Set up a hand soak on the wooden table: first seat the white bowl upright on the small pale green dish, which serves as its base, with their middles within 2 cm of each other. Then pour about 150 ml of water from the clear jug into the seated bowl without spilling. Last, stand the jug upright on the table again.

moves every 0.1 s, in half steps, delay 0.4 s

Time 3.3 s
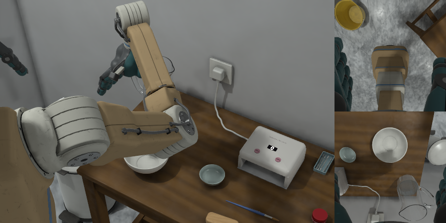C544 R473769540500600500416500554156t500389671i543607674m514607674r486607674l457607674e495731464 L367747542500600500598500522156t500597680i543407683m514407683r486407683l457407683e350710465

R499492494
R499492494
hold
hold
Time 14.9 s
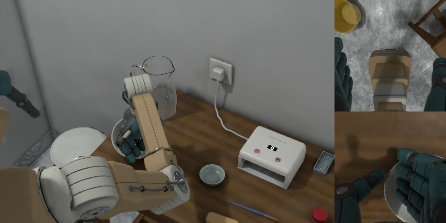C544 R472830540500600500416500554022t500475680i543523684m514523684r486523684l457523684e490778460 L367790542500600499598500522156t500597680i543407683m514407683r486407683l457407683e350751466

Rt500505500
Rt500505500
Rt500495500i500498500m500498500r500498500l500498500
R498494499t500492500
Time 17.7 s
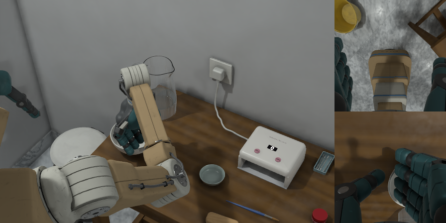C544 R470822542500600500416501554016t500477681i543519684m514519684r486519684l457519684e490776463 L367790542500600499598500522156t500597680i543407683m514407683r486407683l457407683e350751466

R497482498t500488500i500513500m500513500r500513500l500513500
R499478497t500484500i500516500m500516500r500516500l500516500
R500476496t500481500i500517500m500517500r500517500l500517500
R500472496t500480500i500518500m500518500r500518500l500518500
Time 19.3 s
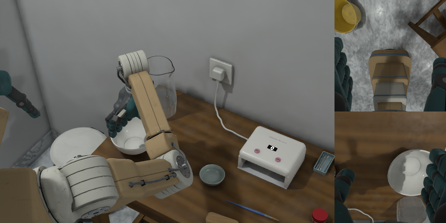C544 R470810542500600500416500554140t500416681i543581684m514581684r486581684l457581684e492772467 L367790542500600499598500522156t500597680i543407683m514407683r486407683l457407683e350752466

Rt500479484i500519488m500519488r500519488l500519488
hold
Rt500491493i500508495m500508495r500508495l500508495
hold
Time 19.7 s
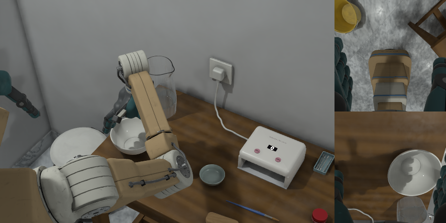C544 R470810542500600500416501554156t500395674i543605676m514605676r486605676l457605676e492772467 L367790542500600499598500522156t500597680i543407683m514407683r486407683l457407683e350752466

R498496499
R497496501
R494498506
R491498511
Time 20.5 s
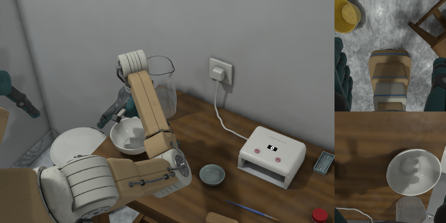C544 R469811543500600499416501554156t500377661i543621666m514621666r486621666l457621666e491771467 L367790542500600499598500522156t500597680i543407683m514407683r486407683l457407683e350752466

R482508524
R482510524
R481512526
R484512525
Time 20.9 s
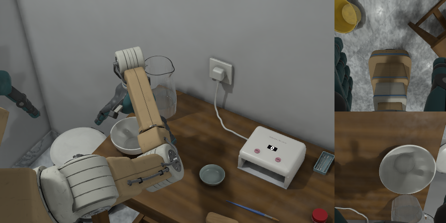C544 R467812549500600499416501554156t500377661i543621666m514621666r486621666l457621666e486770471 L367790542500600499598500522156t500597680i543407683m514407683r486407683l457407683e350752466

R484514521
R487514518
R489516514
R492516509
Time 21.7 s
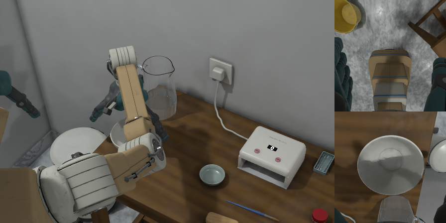C544 R461820559500600499416501554156t500377661i543621666m514621666r486621666l457621666e476768478 L367790542500600499598500522156t500597680i543407683m514407683r486407683l457407683e350752466

R499498497
R499502497
R499506497
R499508497
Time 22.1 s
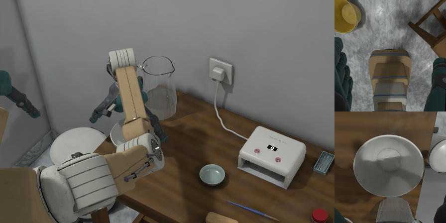C544 R461822560500600499416501554156t500377661i543621666m514621666r486621666l457621666e475768479 L367790542500600499598500522156t500597680i543407683m514407683r486407683l457407683e350752466

R499508497
R499506497
R500506496
R499506494
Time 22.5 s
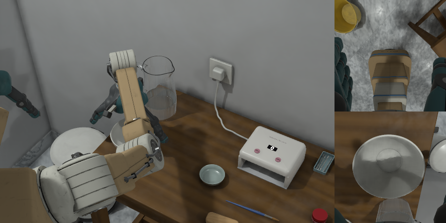C544 R461823560500600500416501554156t500377661i543621666m514621666r486621666l457621666e474768478 L367790542500600499598500522156t500597680i543407683m514407683r486407683l457407683e350752466

R498508496
R497508498
R498506496
R499506497
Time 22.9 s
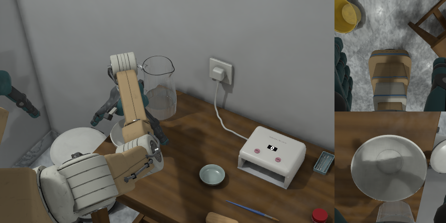C544 R461826560500600499416501554156t500377661i543621666m514621666r486621666l457621666e474769478 L367790542500600499598500522156t500597680i543407683m514407683r486407683l457407683e350752466

R499506497
R498506496
hold
hold
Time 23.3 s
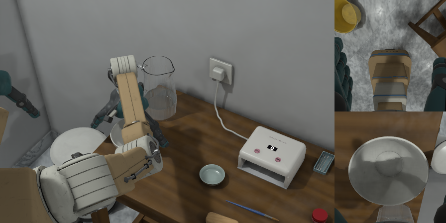C544 R461828560500600499416501554156t500377661i543621666m514621666r486621666l457621666e474769478 L367790542500600499598500522156t500597680i543407683m514407683r486407683l457407683e350752466

hold
hold
Rt500504503i500496502m500496502r500496502l500496502
Rt500509508i500490506m500490506r500490506l500490506
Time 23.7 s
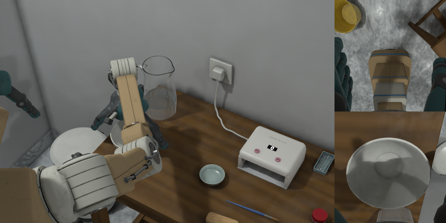C544 R461830560500600499416501554156t500377661i543621666m514621666r486621666l457621666e473770477 L367790542500600499598500522156t500597680i543407683m514407683r486407683l457407683e350752466

Rt500512510i500487508m500487508r500487508l500487508
Rt500512510i500488508m500488508r500488508l500488508
Rt500513510i500490507m500490507r500490507l500490507
Rt500513509i500488508m500488508r500488508l500488508
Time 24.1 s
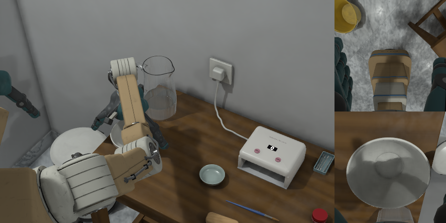C544 R461830560500600500416501554156t500378662i543619667m514619667r486619667l457619667e473770477 L367790542500600499598500522156t500597680i543407683m514407683r486407683l457407683e350752466

Rt500514508i500488507m500488507r500488507l500488507
Rt500515507i500488506m500488506r500488506l500488506
Rt500513504i500489503m500489503r500489503l500489503
Ri500491501m500491501r500491501l500491501
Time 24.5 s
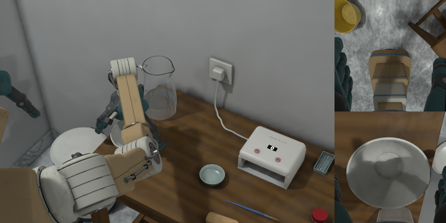C544 R461830560500600500416501554156t500391673i543605677m514605677r486605677l457605677e473770477 L367790542500600499598500522156t500597680i543407683m514407683r486407683l457407683e350752466

Rt500510500i500488500m500488500r500488500l500488500
Rt500500501i500488500m500488500r500488500l500488500
Rt500498500i500488500m500488500r500488500l500488500
Rt500505501i500500501m500501500r500501500l500500501
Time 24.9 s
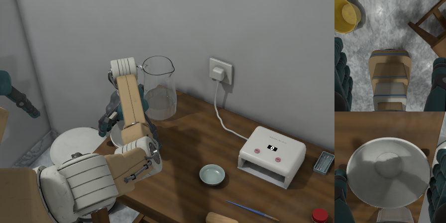C544 R461830560500600500416501554156t500404680i543592683m514592683r486592683l457592683e473770477 L367790542500600499598500522156t500597680i543407683m514407683r486407683l457407683e350752466

Rt500515504i500501501m500503501r500503501l500501501
Rt500521506i500498502m500502501r500502501l500499502
Rt500519505m500496502r500496502l500495502
Rt500516504m500493502r500493502
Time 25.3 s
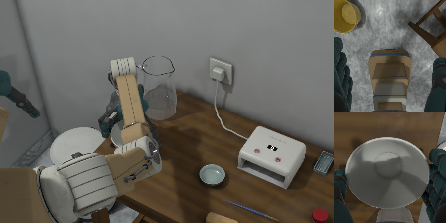C544 R461830560500600500416501554146t500405679i543577683m514577683r486577683l457577683e473770477 L367790542500600499598500522156t500597680i543407683m514407683r486407683l457407683e350752466

Rt500514504
hold
hold
hold
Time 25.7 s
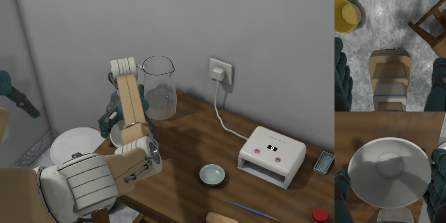C544 R461830560501600499416501554145t500412681i543583684m514583684r486583684l457583684e473770477 L367790542500600499598500522156t500597680i543407683m514407683r486407683l457407683e350752466

R498494496
R498492496
R499486497
R502480497
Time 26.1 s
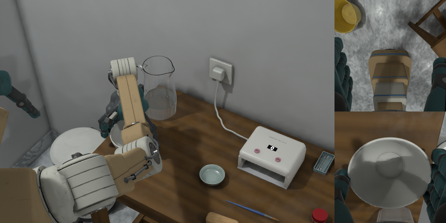C544 R461830560500600500416501554145t500412681i543582684m514582684r486582684l457582684e473770477 L367790542500600499598500522156t500597680i543407683m514407683r486407683l457407683e350752466

R507476493
R513476487
R522472483
R529472480
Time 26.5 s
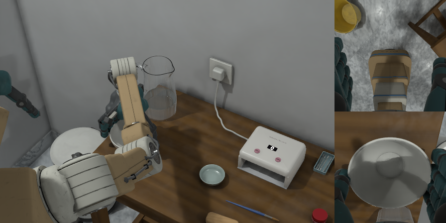C544 R461829560500600500416501554145t500412681i543582684m514582684r486582684l457582684e473770477 L367790542500600499598500522156t500597680i543407683m514407683r486407683l457407683e350752466

R536474477
R540474473
R545474469
R549476467
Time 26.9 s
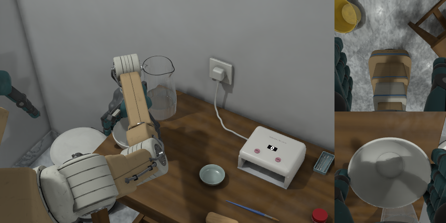C544 R465825558501600500416500554145t500412681i543582684m514582684r486582684l457582684e477770476 L367790542500600498598500522156t500597680i543407683m514407683r486407683l457407683e350752466

R552480467
R551482468
R548486469
R547488471
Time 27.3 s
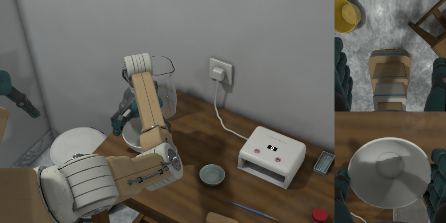C544 R474820552500600500416500554145t500412681i543582684m514582684r486582684l457582684e486770472 L367790542500600498598500522156t500597680i543407683m514407683r486407683l457407683e350752466

R544492471
R540494473
R534494479
R530494483
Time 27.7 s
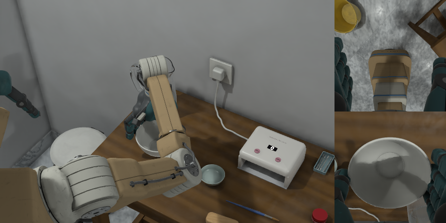C544 R483818546500600500416500554145t500412681i543582684m514582684r486582684l457582684e497769466 L367790542500600499598500522156t500597680i543407683m514407683r486407683l457407683e350752466

R523496486
R514496490
hold
R500494496
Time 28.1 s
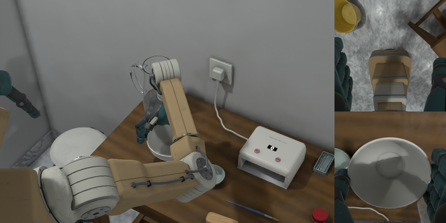C544 R493818541500600500416500554145t500412681i543582684m514582684r486582684l457582684e506767460 L367790542500600499598500522156t500597680i543407683m514407683r486407683l457407683e350752466

hold
hold
R503492495
R508492491
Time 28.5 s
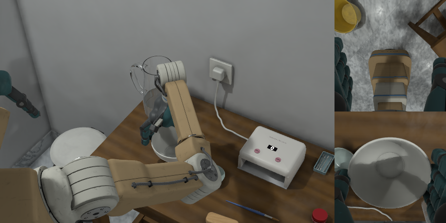C544 R496818540500600500416500554145t500412681i543582684m514582684r486582684l457582684e508766458 L367790542500600499598500522156t500597680i543407683m514407683r486407683l457407683e350752466

R517492487
R525492483
R533494478
R538496474
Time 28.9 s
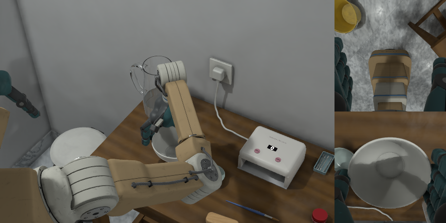C544 R496818539500600500416501554145t500412681i543582684m514582684r486582684l457582684e509766458 L367790542500600499598500522156t500597680i543407683m514407683r486407683l457407683e350752466

R543496473
R544496471
R544498471
R547498471
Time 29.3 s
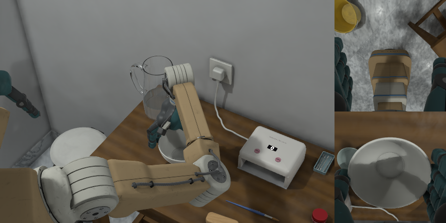C544 R502818536500600500416501554145t500412681i543582684m514582684r486582684l457582684e513764455 L367790542500600499598500522156t500597680i543407683m514407683r486407683l457407683e350752466

R544498471
R541498472
R537498476
R531498481
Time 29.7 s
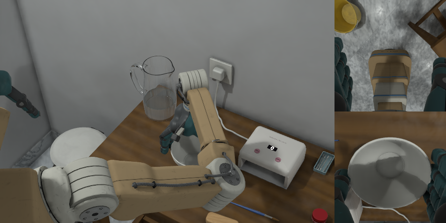C544 R511819531500600500416500554145t500412681i543582684m514582684r486582684l457582684e521759448 L367790542500600499598500522156t500597680i543407683m514407683r486407683l457407683e350752466

R521500485
R510502488
R505500492
hold
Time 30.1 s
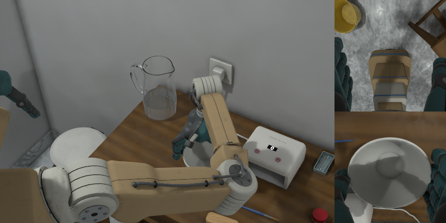C544 R521820525500600500416500554144t500412681i543582684m514582684r486582684l457582684e527754442 L367790542500600499598500522156t500597680i543407683m514407683r486407683l457407683e350752466

hold
hold
hold
R498496496
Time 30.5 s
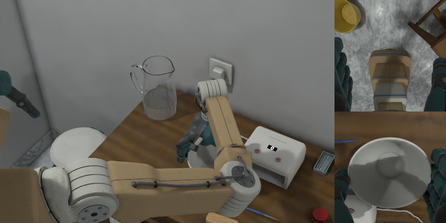C544 R523821523500600500416500554144t500412681i543582684m514582684r486582684l457582684e529753440 L367790542500600499598500522156t500597680i543407683m514407683r486407683l457407683e349752466

hold
R499498497
hold
R498496496
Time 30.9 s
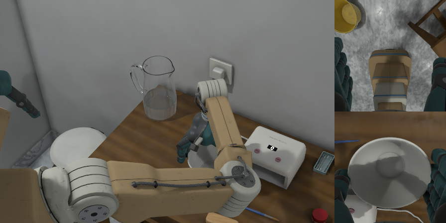C544 R523821523500600500416501554144t500412681i543582684m514582684r486582684l457582684e529753440 L367790542500600499598500522156t500597680i543407683m514407683r486407683l457407683e349752466

R498496496
R500498496
hold
R499496497
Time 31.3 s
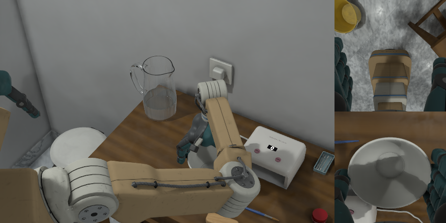C544 R523822523500600500416501554144t500412681i543582684m514582684r486582684l457582684e529754440 L367790542500600499598500522156t500597680i543407683m514407683r486407683l457407683e349752466

R499498497
R498498496
R498496496
R498496496
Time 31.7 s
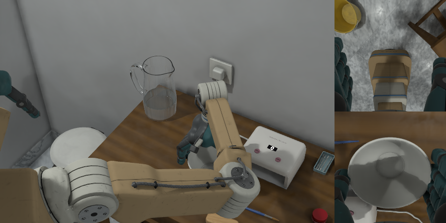C544 R523823523500600500416500554144t500412681i543582684m514582684r486582684l457582684e529754440 L367790542500600499598500522156t500597680i543407683m514407683r486407683l457407683e349752466

hold
R499496497
R499498497
hold
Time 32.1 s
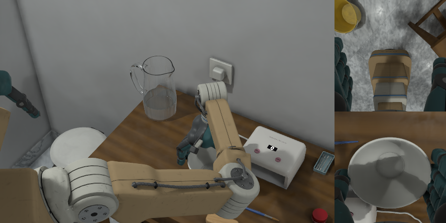C544 R523824523500600500416501554144t500412681i543582684m514582684r486582684l457582684e528754440 L367790542500600499598500522156t500597680i543407683m514407683r486407683l457407683e349752466

R497496498
R498494496
hold
R499494497
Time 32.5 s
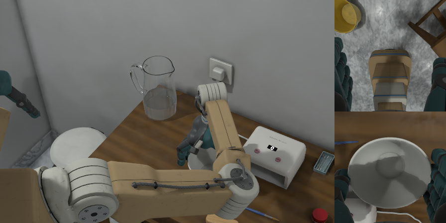C544 R523824523500600500416501554145t500412681i543582684m514582684r486582684l457582684e528755440 L367790542500600499598500522156t500597680i543407683m514407683r486407683l457407683e349752466

hold
hold
hold
hold
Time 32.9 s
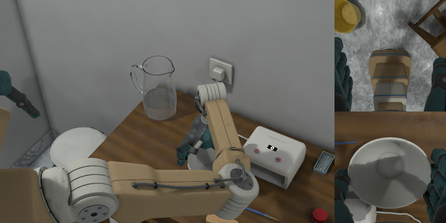C544 R523824523500600500416501554145t500412681i543582684m514582684r486582684l457582684e528755440 L367790542500600499598500522156t500597680i543407683m514407683r486407683l457407683e349752466

R499496497
hold
R499496497
hold
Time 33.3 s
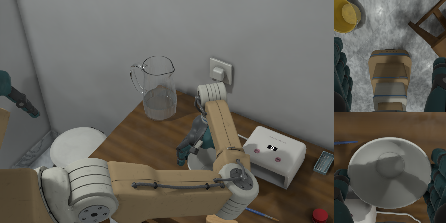C544 R523824523500600500416501554144t500412681i543582684m514582684r486582684l457582684e528755440 L367790542500600499598500522156t500597680i543407683m514407683r486407683l457407683e349751466

hold
hold
hold
hold
